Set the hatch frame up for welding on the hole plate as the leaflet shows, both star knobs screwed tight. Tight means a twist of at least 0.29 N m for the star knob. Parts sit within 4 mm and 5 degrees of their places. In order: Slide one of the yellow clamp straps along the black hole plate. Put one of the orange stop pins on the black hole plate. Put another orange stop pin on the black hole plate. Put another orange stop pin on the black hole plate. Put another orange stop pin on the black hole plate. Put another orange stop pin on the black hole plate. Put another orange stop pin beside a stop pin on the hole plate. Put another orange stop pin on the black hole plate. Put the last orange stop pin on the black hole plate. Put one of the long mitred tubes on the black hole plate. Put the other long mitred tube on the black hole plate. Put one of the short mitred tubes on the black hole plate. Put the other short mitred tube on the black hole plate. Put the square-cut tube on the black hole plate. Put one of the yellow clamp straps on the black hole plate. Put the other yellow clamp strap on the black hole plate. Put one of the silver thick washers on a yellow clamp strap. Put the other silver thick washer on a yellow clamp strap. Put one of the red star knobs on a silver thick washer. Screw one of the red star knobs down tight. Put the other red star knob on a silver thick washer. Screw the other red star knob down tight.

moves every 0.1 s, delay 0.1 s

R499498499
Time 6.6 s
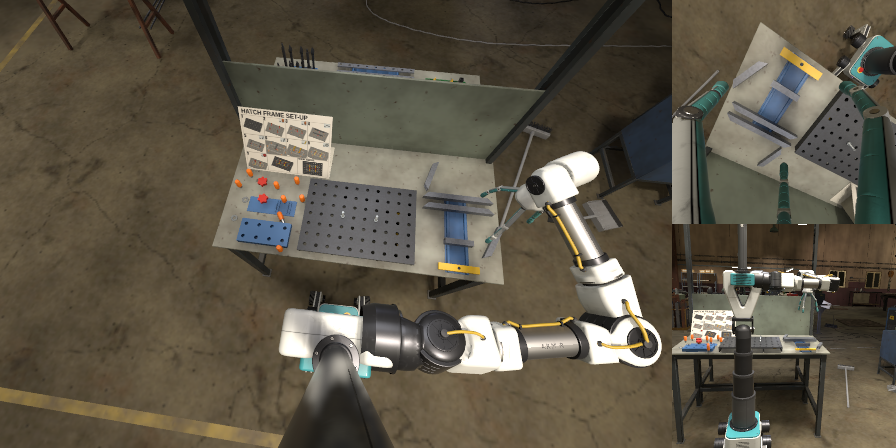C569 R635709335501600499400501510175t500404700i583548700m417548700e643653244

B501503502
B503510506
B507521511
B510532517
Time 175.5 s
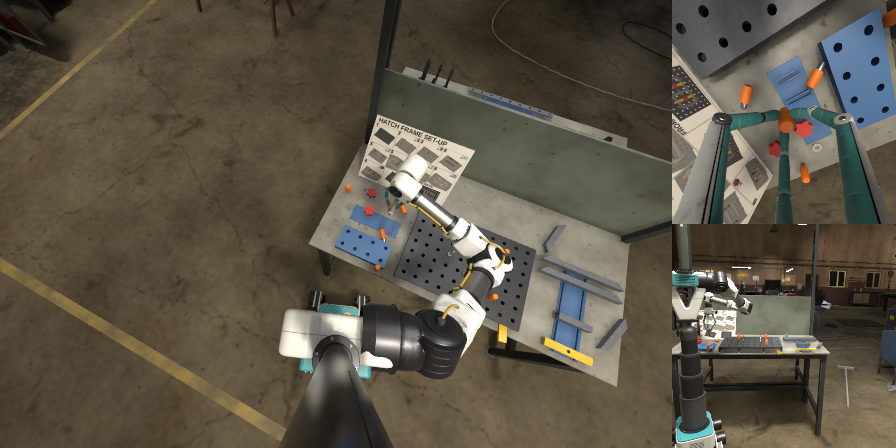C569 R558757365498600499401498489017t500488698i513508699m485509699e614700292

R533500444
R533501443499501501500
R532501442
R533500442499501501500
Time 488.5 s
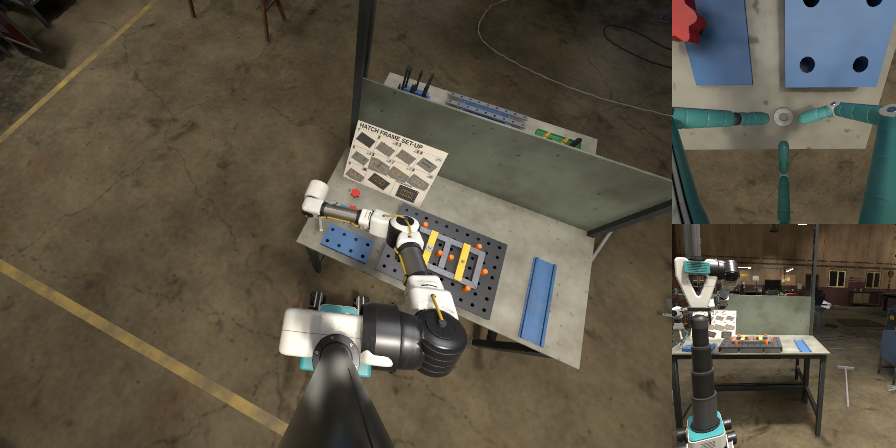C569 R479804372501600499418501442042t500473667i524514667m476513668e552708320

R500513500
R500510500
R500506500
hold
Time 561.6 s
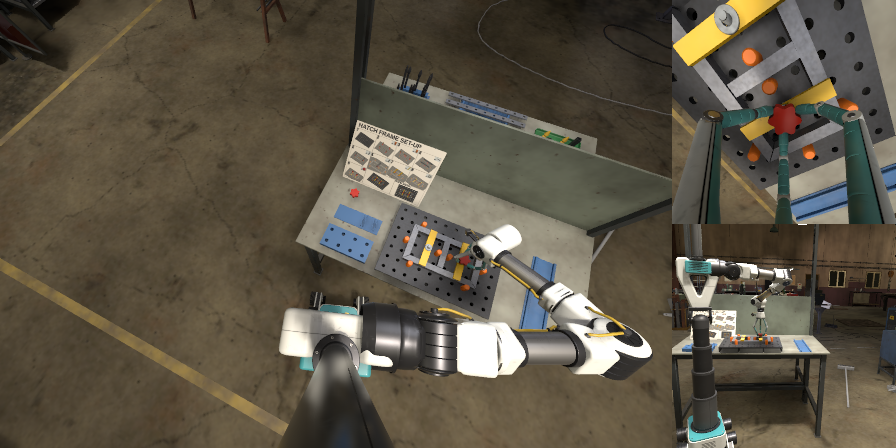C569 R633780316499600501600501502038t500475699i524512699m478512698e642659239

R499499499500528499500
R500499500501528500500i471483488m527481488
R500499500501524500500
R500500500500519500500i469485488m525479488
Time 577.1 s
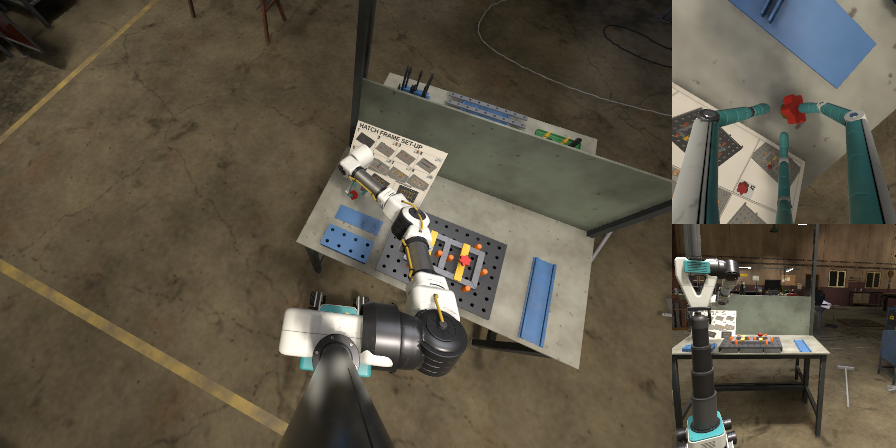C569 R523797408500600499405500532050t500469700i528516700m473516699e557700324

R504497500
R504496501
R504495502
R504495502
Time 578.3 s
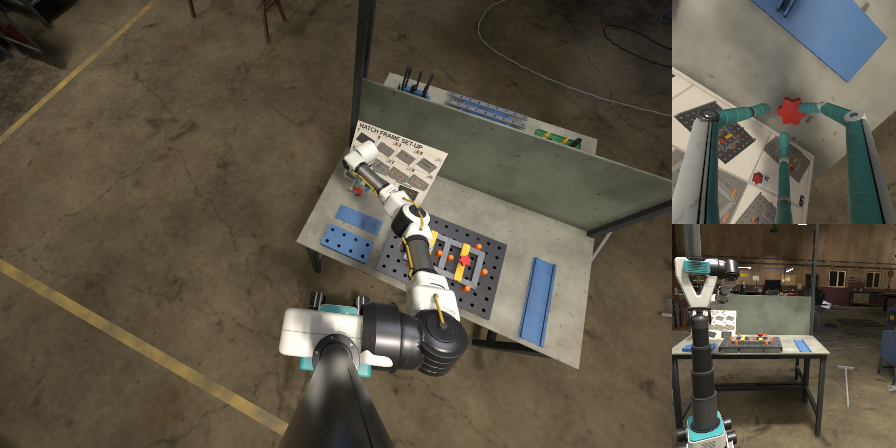C569 R528795411500600499405500532050t500469700i527516700m473516699e556698325

R503498502
R503498501
R502499500
hold
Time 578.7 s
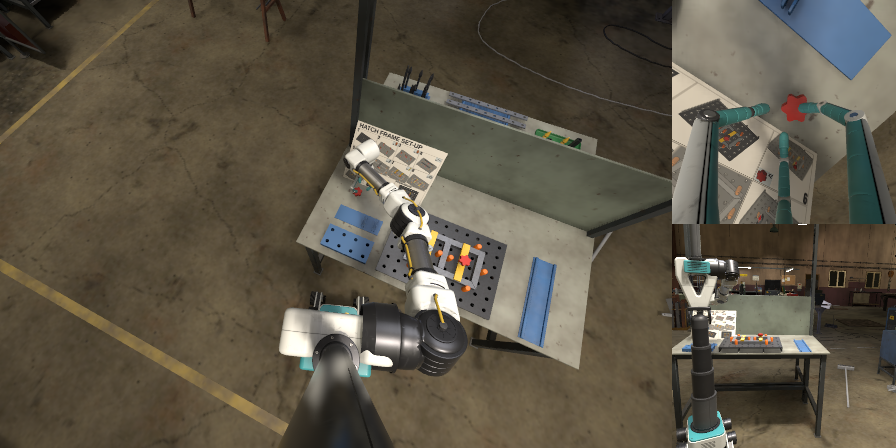C569 R529795413500600499405500532050t500469700i527516700m473516699e555697326

R500499499
hold
hold
hold
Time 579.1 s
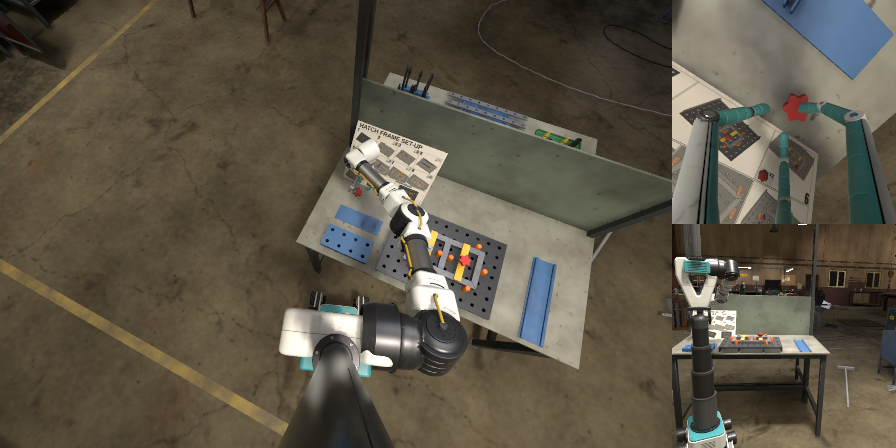C569 R530795413500600499405500532050t500469700i528516700m473516699e555697326

hold
R499498498
hold
R499498497
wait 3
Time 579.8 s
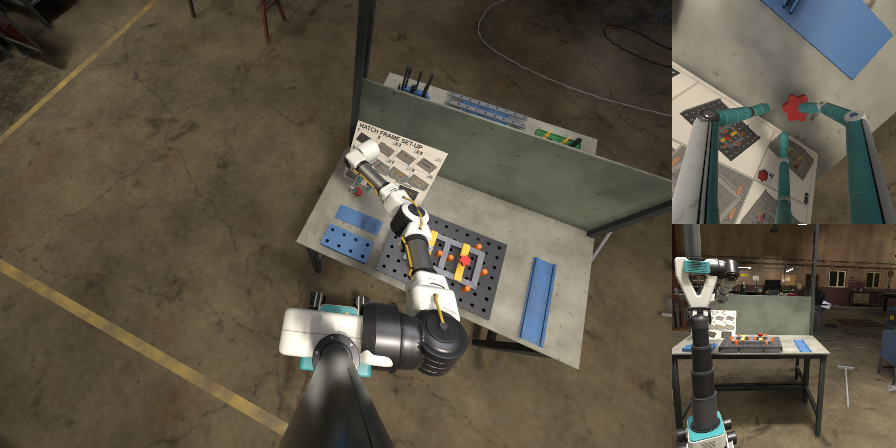C569 R530795413500600499405500532050t500469700i527516700m473516699e555697326

R496498496500501500500t500498500i501501500m498501500
R493497493500502500500t500497500i502501500m497501500
R490497491500503499500t500495500i504503500m495503500
R489497490t500498500i502501500m498501500
R489498491500502500500t500495500i505503500m495503500
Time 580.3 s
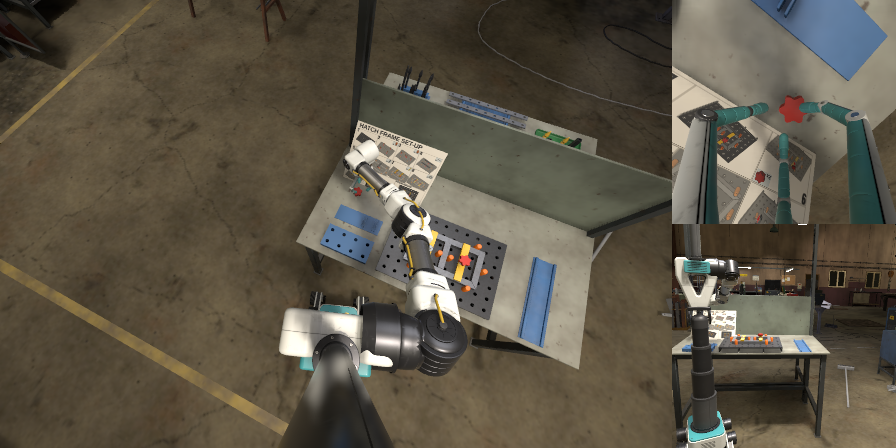C569 R528794411500600499406501534055t500466700i529517700m470517699e557698325

R491498492500502500500
R494499494
hold
hold
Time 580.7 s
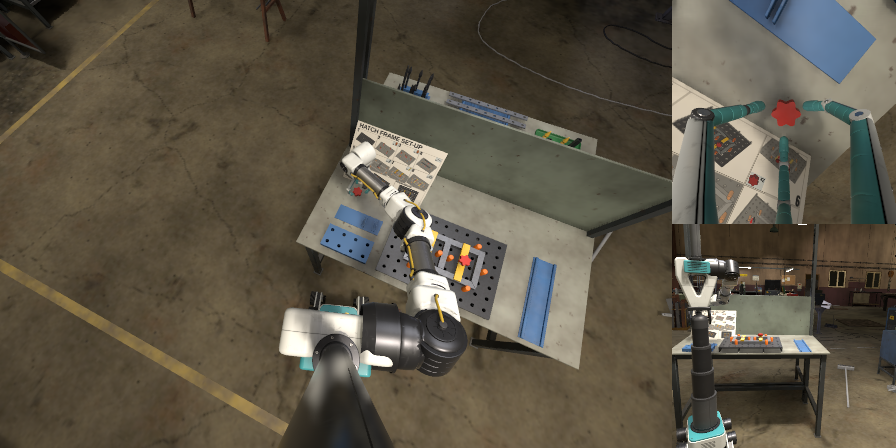C569 R525794409501600499407501536065t500461700i534520700m466519699e558700325

hold
R498500499
R497502499
R497505499
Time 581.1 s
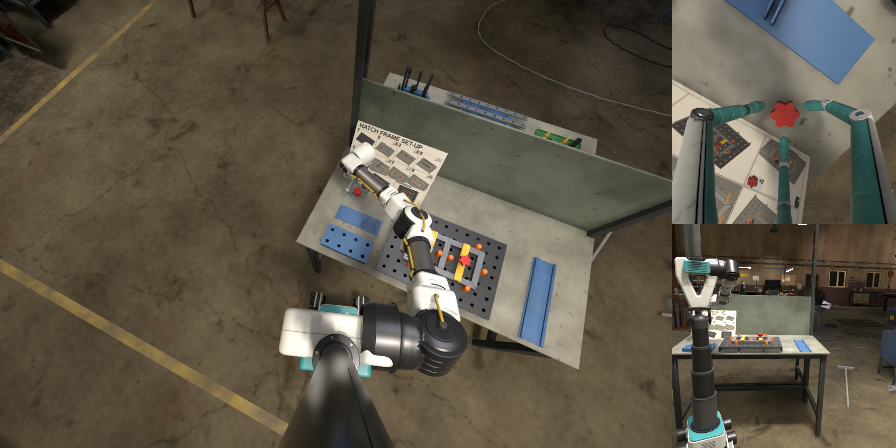C569 R525795409501600499407501536066t500461700i534520700m466520699e557700325

R498507499
R499508499
R499507499
R499506499
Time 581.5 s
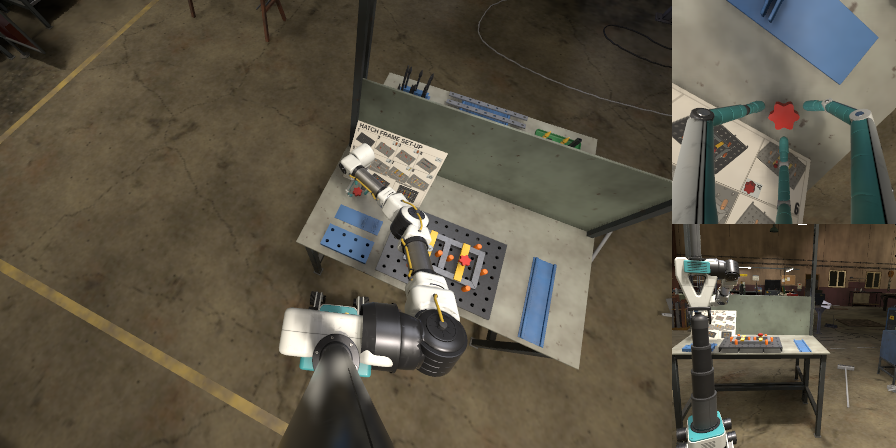C569 R525797409501600499407501537066t500461700i534520700m466520699e556700324

R499506499
R499505499
R499504499
R499502499
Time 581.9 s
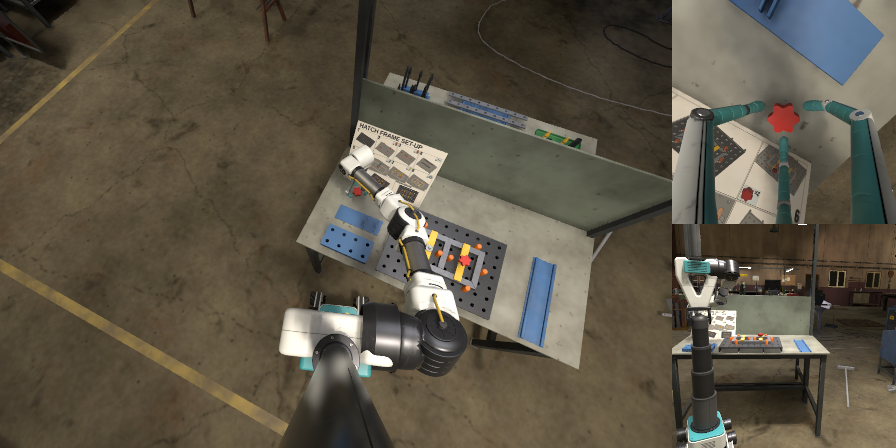C569 R525800409501600499407501536066t500461700i534520700m466520699e553701324

hold
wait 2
Rt500503500i497498500m502499500
Rm503498500
Rt500509498i488493497m511494498
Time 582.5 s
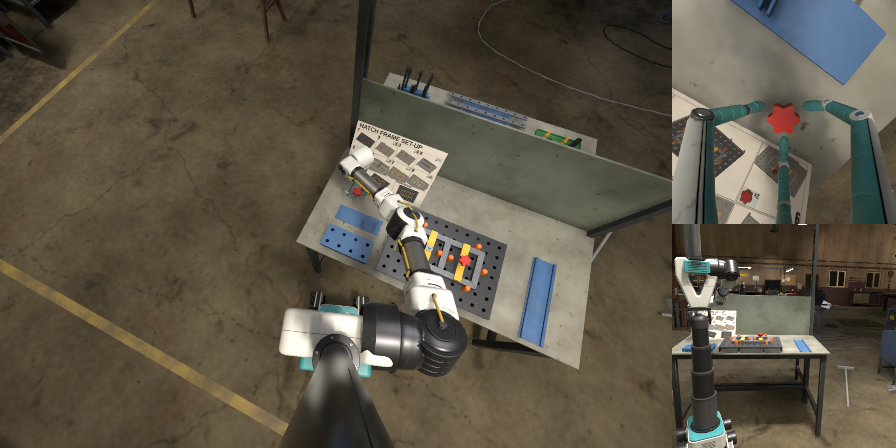C569 R525800409501600499407501536063t500462700i533519700m466519699e552701324

Rt500501500i499499500m501500500
Rt500507499i492495499m507496499
Rt500500501i501501501m500500501
Rt500505499i494497499m506496499
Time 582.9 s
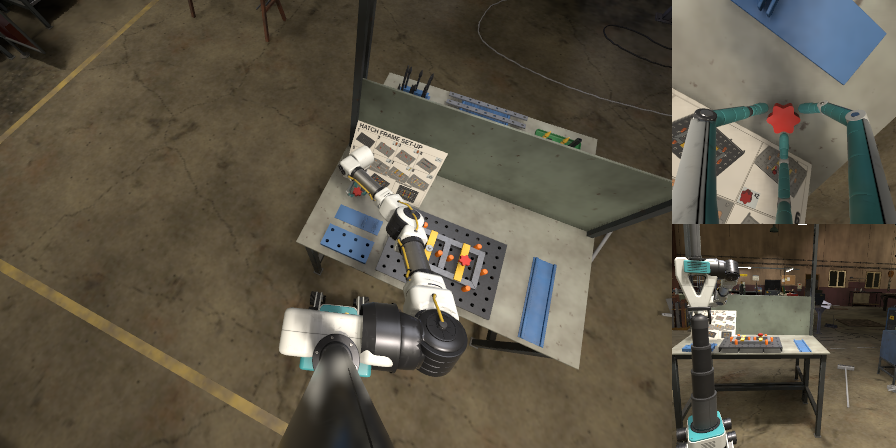C569 R525800409501600499407501536052t500467699i527516699m472517699e553701324

Rt500499501i502502501m499501501
Rt500502501i499499501m501500501
Rt500501500i499499500m501499500
Rt500508498i489493497m510494498
Rt500502500i499500500m501499500
Rt500505499i494496499m506497499
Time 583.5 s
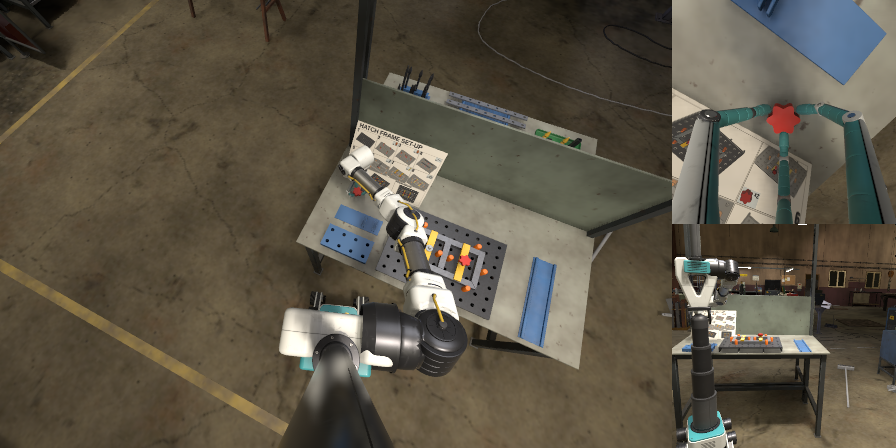C569 R525800409501600499407501536041t500472699i523513699m477513699e553701324

Rt500512497i486492496m514492496
Rt500518495i477487492m522488493
Rt500518495i477486492m522487492
Ri477486491m522487492
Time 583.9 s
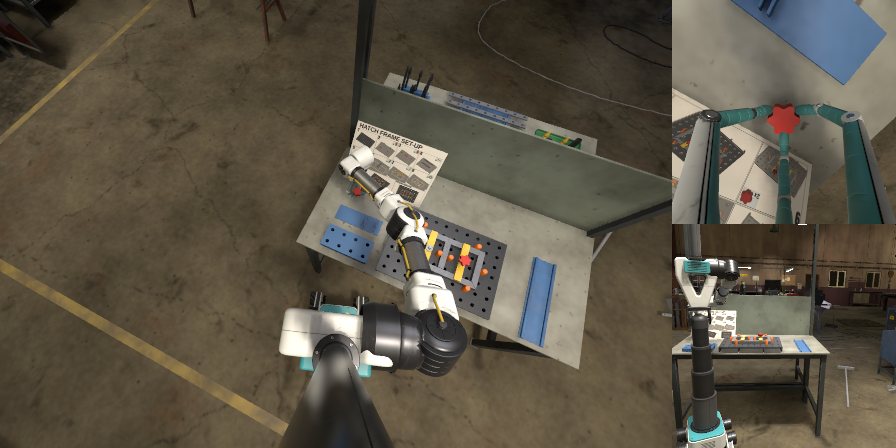C569 R525800409501600499407501536039t500474698i522513699m478513699e553701324

hold
hold
R499498498i477486492
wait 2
R499491497500499501500
R500483495500497501500e517495502
R502474493500495501500
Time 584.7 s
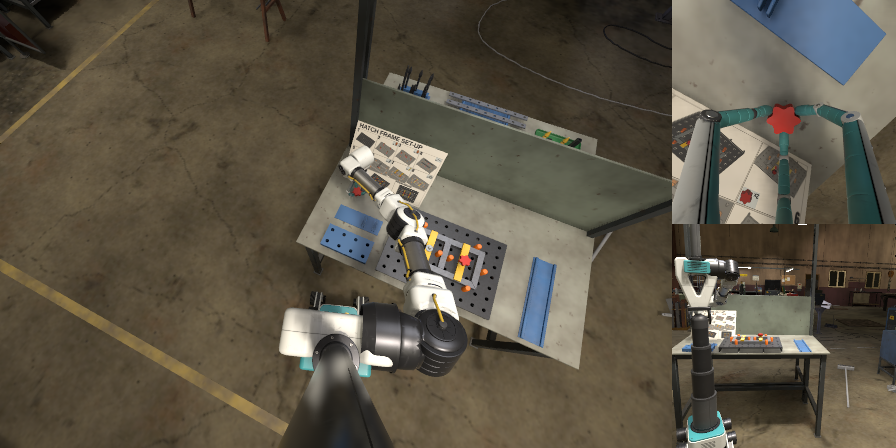C569 R525799409500600499407500536039t500474698i522513699m478513699e555701324

R505468490500492500500
R509467485499488500500
R513468481499484500500
R517472479499480500500
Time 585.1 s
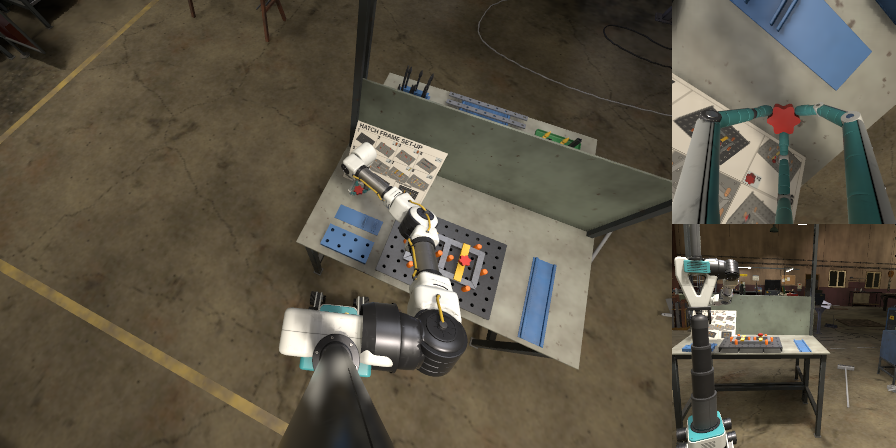C569 R526791407500600499404500529039t500474698i522513699m478513699e564699324

R519475478500478500500
R520478475500477500500
R520478472500477500500
R520478470499477500500
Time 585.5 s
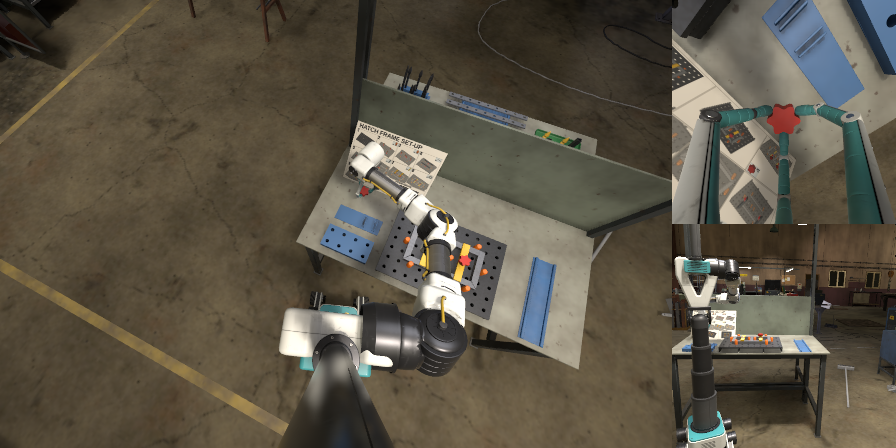C569 R533782399500600500400500502039t500474698i522513699m478513699e582698319

R521477470499478500500
R521478471499478500500
R521479472499477500500e538487485
R521482473499477500500
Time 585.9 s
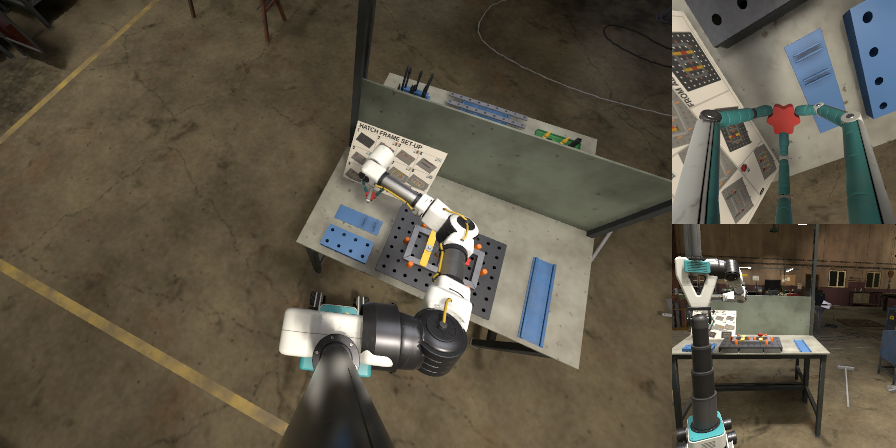C569 R538776391500600500402500480038t500474698i522513699m478513699e592696315

R522485474499477500500
R523490474499477500500
R524494474500477500500
R525497473500478500500m523487492
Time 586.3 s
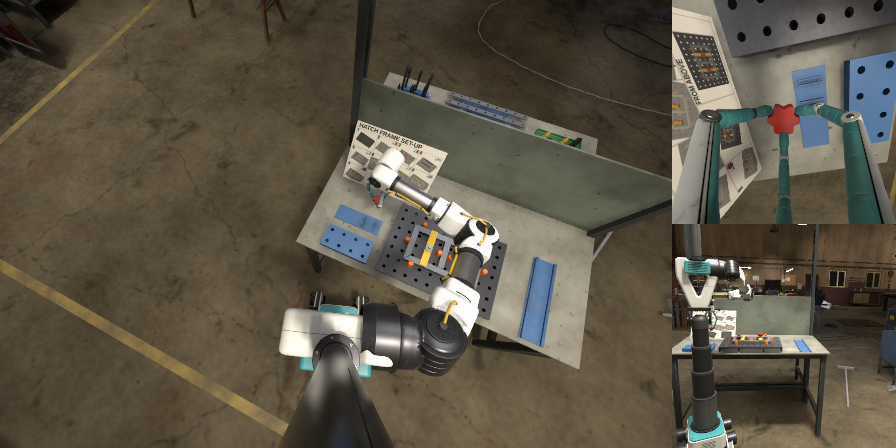C569 R546771382501600499411500455038t500474698i522513699m478513699e603691310

R526498472500478500500
R527498472499478500500
R528498472499477500500
R527497473499477500500
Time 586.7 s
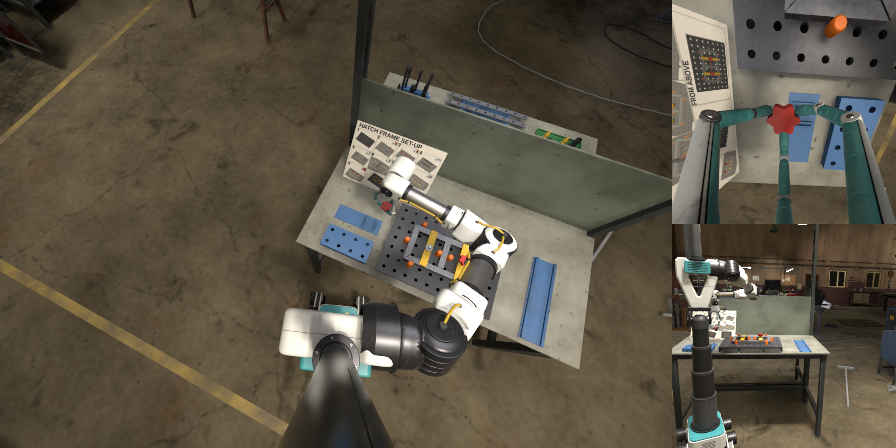C569 R554770373501600500425500434038t500474698i522513699m478513699e613689302

R527497473500477500500
R527497474500477500500
R527497474500477500500
R527497474500477500500
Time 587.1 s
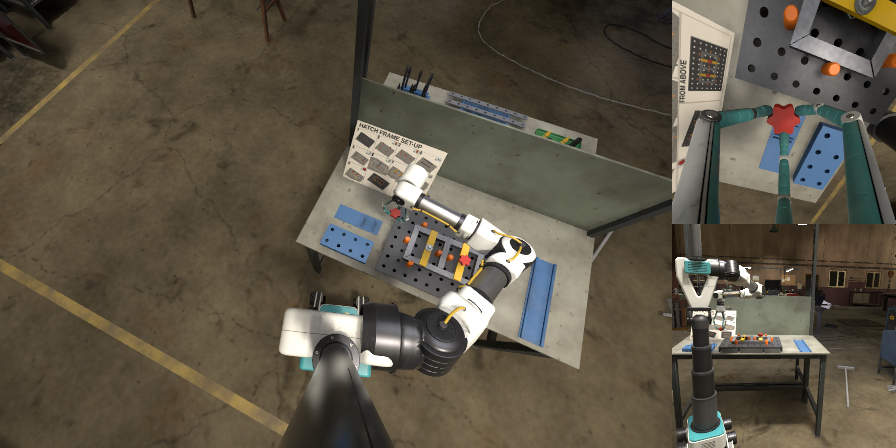C569 R563770365501600500444500417038t500474698i522513699m478513699e621686294

R526498473500478500500
R526499472500478500500
R525499472500478500500
R525499473500477500500
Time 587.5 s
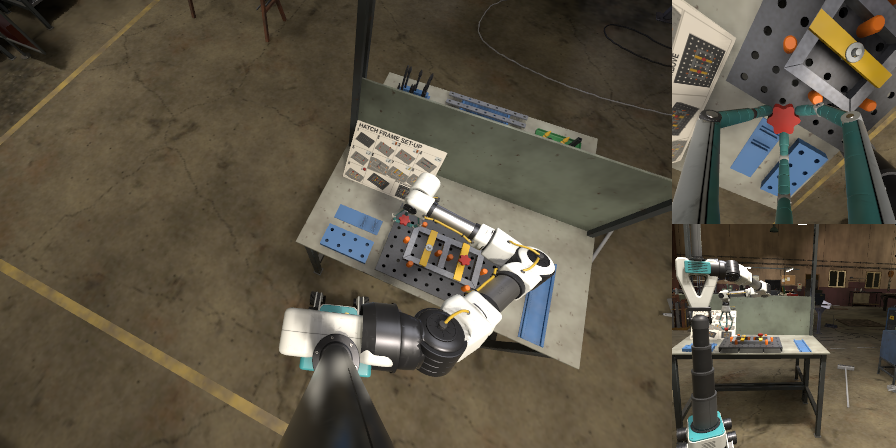C569 R572770356501600500467500406038t500474698i522513699m478513699e628682285

R525499473500477500500
R526499473500477500500
R527498473500478500500
R528498474500479500500
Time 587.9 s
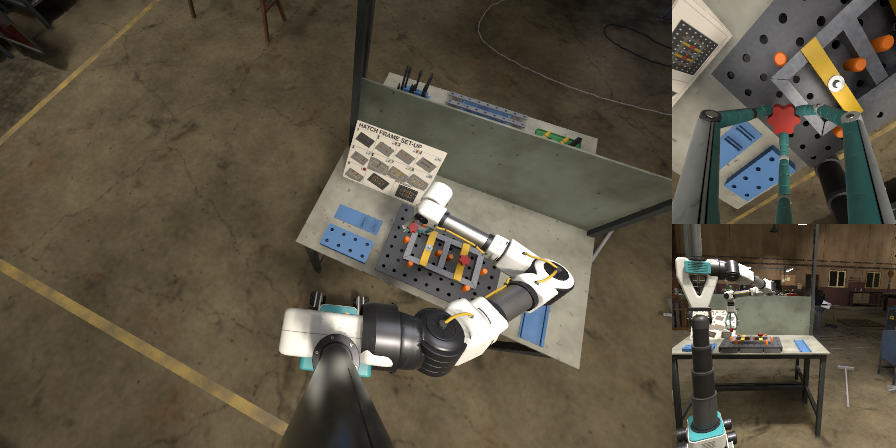C569 R581770348500600500493500400038t500474698i522513699m478513699e634678275

R528499474500481500500
R527502474499484500500
R526505475500488500500
R525507477500492500500
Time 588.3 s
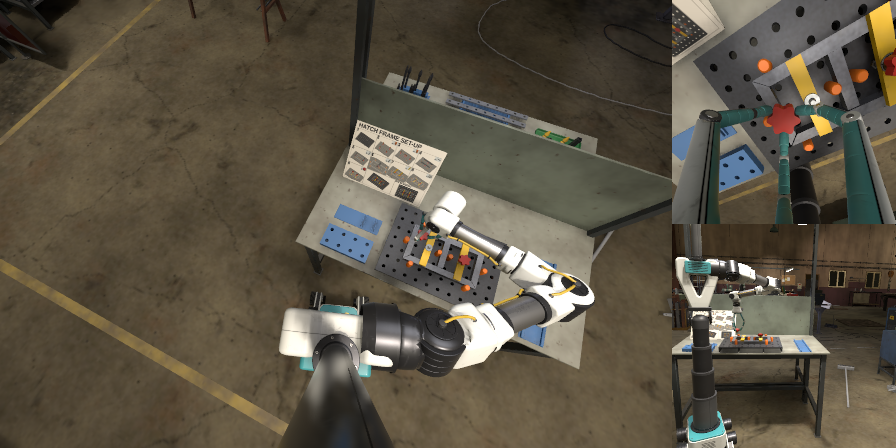C569 R591770338500600500517500401038t500474698i522513699m478513699e639672263

R522508480500494500500
R518507484500496500500
R513505488500497500500
R507502492
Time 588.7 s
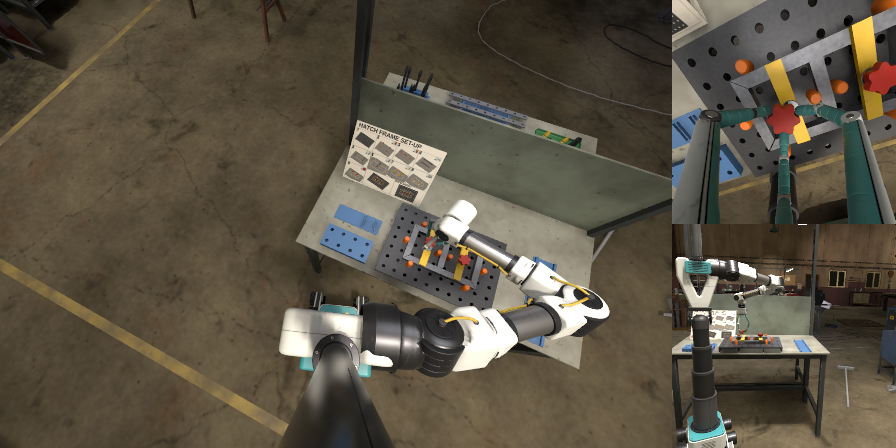C569 R598773333500600500523500403038t500474698i522513699m478513699e640670258

R503500495
hold
hold
Rm524487491
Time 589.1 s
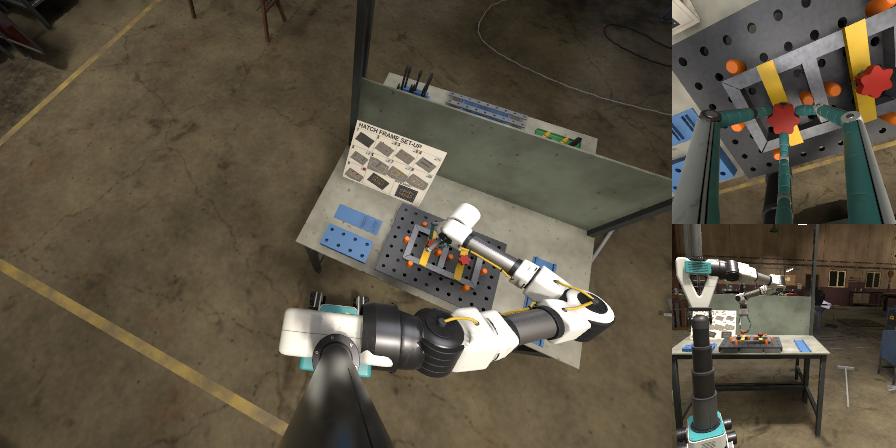C569 R600774331500600500525500403038t500474698i522513699m478513699e640669256

hold
hold
hold
R498499500
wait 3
